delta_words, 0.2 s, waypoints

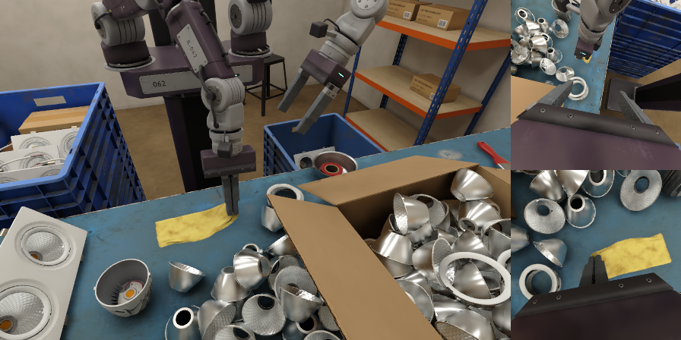R -59 468 439, 2 96 -26, -96 -6 -28, 2. L 84 300 572, -52 84 -16, -29 0 96, 100. Camera 512, -1 63 78, 100 1 0

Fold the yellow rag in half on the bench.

R left 3 up 3 tipaway 0 open 1 L right 0
